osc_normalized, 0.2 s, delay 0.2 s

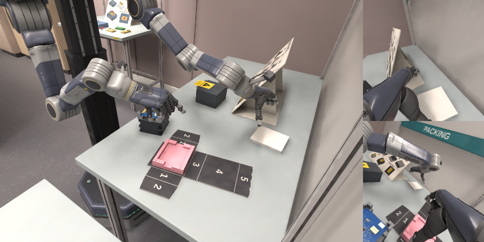R 494 7 139, 12 36 -93, 67 65 34, 69, tips 15 -10 124, 15 104 124, 6 43 74, -10 40 66, -21 39 59. L 692 320 108, 47 18 -86, 19 -98 -10, 96, tips 15 28 114, 21 -121 114, 4 -121 116, -13 -122 112, -28 -115 94. Base. Camera 945 -348 527, -59 56 -58, 67 74 3

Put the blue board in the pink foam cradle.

[-0.077, 0.018, 0.016, -0.081, -0.100, 0.183, -0.43, 0.000, 0.000, 0.000, 0.000, 0.000, 0.000, 0.000, 0.000, 0.000, 0.000, 0.000, 0.000, 0.000, 0.000, 0.000, 0.000, 0.000, 0.000, 0.000, 0.000, 0.000, -1.00, 0.000, 0.000, 0.000, 0.000, 0.000, 0.000, 0.000, 0.000, 0.000, 0.000, 0.000, 0.000, 0.000, 0.000, 0.000, 0.000, 0.000, 0.000]
